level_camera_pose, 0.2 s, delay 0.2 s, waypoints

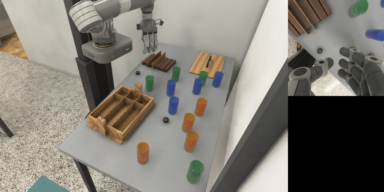R 26 521 1037, 4 99 -10, 38 -11 -92, 11, tips 0 -18 175, 30 16 178, 0 17 178, -30 16 178. Base. Camera 741, 0 66 75, 100 0 0
R507630509504599490538489408011t500500500i500500500m500500500r500500500 B500500500

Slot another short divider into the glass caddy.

R517643529506600493562491422011i500499500 B501500500
